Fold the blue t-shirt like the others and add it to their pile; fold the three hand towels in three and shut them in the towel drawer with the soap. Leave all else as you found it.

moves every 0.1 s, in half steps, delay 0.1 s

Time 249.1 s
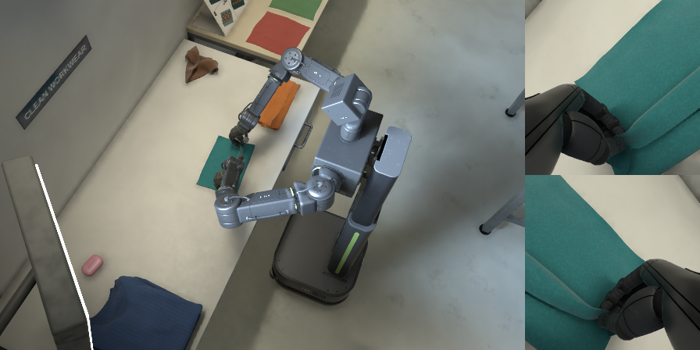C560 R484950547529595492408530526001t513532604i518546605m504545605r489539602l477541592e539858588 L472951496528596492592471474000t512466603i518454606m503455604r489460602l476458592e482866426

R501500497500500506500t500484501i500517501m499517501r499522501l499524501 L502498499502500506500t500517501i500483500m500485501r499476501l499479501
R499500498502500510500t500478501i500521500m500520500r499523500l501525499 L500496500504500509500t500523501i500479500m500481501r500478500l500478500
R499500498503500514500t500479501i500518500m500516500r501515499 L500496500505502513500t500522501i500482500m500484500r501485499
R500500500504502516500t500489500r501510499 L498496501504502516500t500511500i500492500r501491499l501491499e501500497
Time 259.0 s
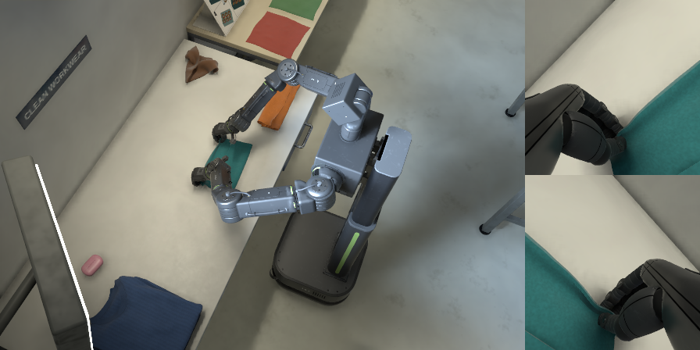C560 R461955554500600500405500530002t513533604i517547606m503547605r489542602l477544592e536867581 L444955503500600500595501470002t514466603i518451606m503452605r489456603l477455592e482871433

R503504501t502518492r500498500
Ri499487495l500499500 L502504499
Lt501484493i498512496r500501500l500501500
R502502499t502518492m500495497
L502502499i499513495
Lt501483493m501506497
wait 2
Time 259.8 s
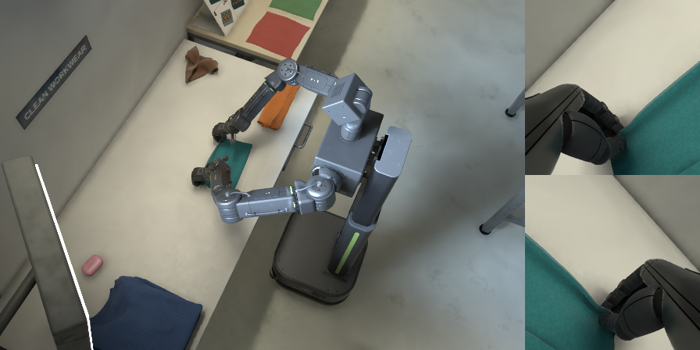C560 R461955554500600500405500530001t513533604i516547606m504546605r489540602l477542592e536867581 L444955503500600500595501470001t514465603i519451606m503453605r489458602l477456592e482871433

R503500501 L503498501
R503494501501500502500 L504494500
R506486498 L506482500r500501500
R507476497501500504500 L510470498501500502500l500501500
R515466494503500507500 L516460496500500506500
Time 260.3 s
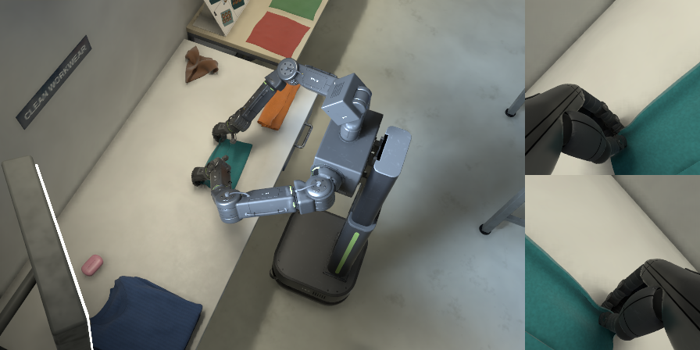C560 R461954554500600500405500530001t513533604i516547606m504546605r489540602l477542592e536867582 L444953503500600500595500470000t515465603i519451606m504453605r489458602l477456592e482870433

R521460494504500509500 L521456494502500510500
R527458493504500511500 L525456492503500512500
R531460492505500513500 L530460490505500513500
R537464490507500517500 L537466485506500515500e502490473
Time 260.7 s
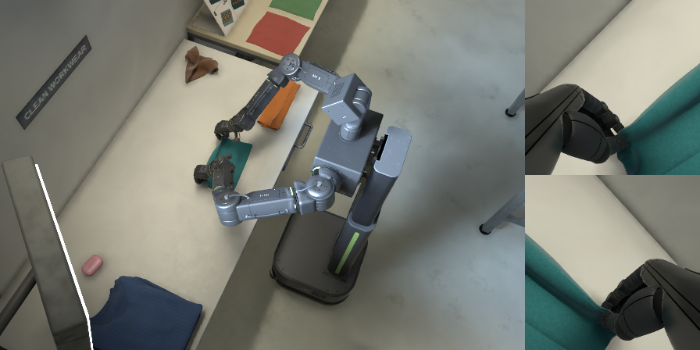C560 R464948553495600502405494530001t513533604i516547606m504546605r489540602l477542592e538864585 L447947502495600501595506470000t515465603i519451606m504454605r489459602l477457592e482868429

R542468487506500519500 L545472484506500519500
R546478486506500521500e522502522 L550480484506500521500
R549488487506500521500t502518492 L553490487506500521500
R550498484506500521500 L553500487506500521500
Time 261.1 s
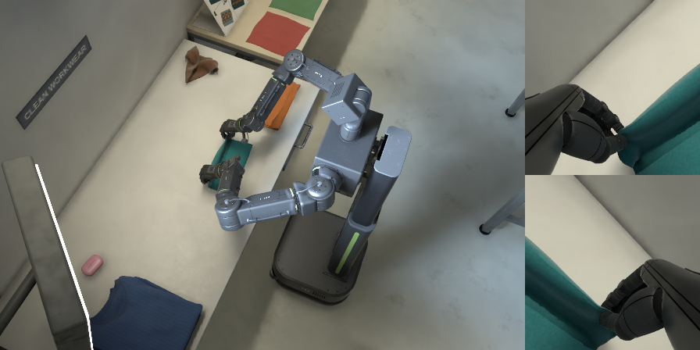C560 R470943552484599506406483530000t513534603i516547606m504546605r489540602l477542592e542864590 L453943500484599505594516470000t514464603i519451606m504456603r489459602l477457592e482867424

R548504485506500521500 L551508488506500521500i498514495m500501500
R543514485506500519500 L548516490508500520500
R538524487505500517500 L543524489507500519500
R528532489503500514500 L533532491505500513500t501484493m500501500
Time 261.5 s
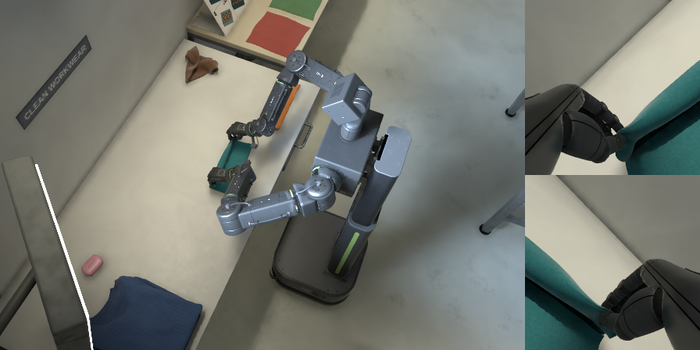C560 R476944550473596509409472529000t513534603i516547606m504546605r489540602l477542592e545867592 L460944498473596508592528471000t514464603i518451606m504458603r489459602l477457592e484871422

R520532492502500510500i500486494e501532491 L523534493504500509500e506528509
R512528493503500507500 L513532495i499515495r500501500
R509522496 L507524495501500504500t501483492l500501500
hold
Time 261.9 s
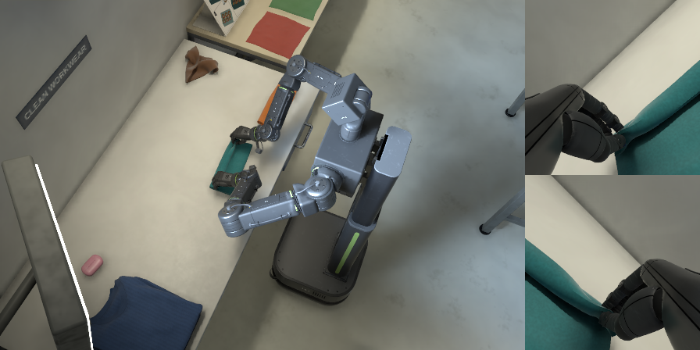C560 R479949548468594511410466529000t512534603i516547606m504546605r489540602l477542592e546872591 L464949497468594510590533471000t514464603i519451606m504459603r489459602l477457592e485876422

Li498516494m500501500
L502502499
hold
R502500499 Lr500501500
Lm500501499
